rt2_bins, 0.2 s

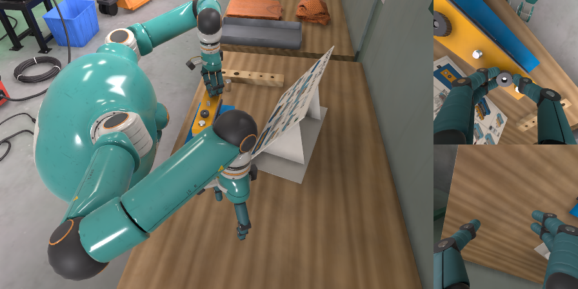R 285 -464 214, 0 -1 -100, -11 99 -1, 86, tips 0 -52 145, 12 51 147, -12 51 147. L 349 42 175, 0 0 -100, -27 96 0, 20, tips 0 19 146, 12 -18 147, -12 -19 147. Base. Camera 178 -807 784, 15 69 -71, 97 -23 -1

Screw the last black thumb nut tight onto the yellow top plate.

0 128 128 128 128 128 128 80 128 128 128 128 128 128 128 128 128 128 128 129 128 128 130 206 128 131 128 128 126 128 128 126 128 128 128 128
